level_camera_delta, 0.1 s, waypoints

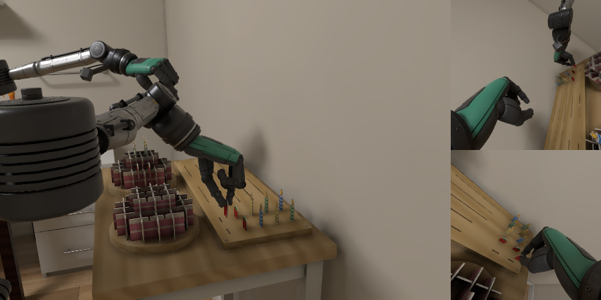R -3 289 654, 12 99 -10, 96 -10 25, 0, tips 15 39 124, 17 52 125, 7 44 71, -10 40 63, -21 39 57. L -136 137 929, 60 80 -3, -65 51 57, 4, tips 15 -33 124, 16 -61 126, 6 -44 74, -10 -40 66, -21 -39 59. Base. Camera 355, 0 28 96, 100 1 0

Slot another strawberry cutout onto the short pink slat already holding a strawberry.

R453448521500500500501t501507498i501493497m500500498r500500496l500501497 L499500500500501501501t500500500i500500500m500500499l500500500 B500499500
